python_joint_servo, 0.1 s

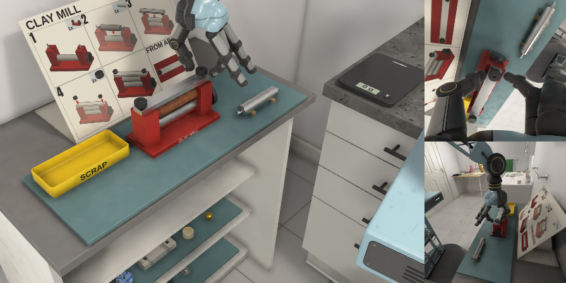R joints 45 40 50 107 -39 52 -167, 684 -87 150, 0 0 -100, -98 -20 0, 38, tips 0 -32 176, 30 113 167, 0 29 178, -30 113 167. Torso joints 530. Camera 101 723 736, 44 -64 -63, -82 -57 1
arm.servo_j([0.785, 0.692, 0.873, 1.873, -0.677, 0.904, -2.922])
arm.gripper.move(0.038)
arm.move_thumb(0.000, -0.032, 0.176)
arm.move_index(0.030, 0.113, 0.167)
arm.move_middle(0.000, 0.029, 0.178)
arm.move_ring(-0.030, 0.113, 0.167)
torso.move(0.530)

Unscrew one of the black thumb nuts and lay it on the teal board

arm.servo_j([0.748, 0.667, 0.817, 1.872, -0.629, 0.883, -2.725])
arm.gripper.move(0.039)
arm.move_thumb(0.000, -0.033, 0.175)
arm.move_index(0.030, 0.122, 0.159)
arm.move_ring(-0.030, 0.122, 0.159)
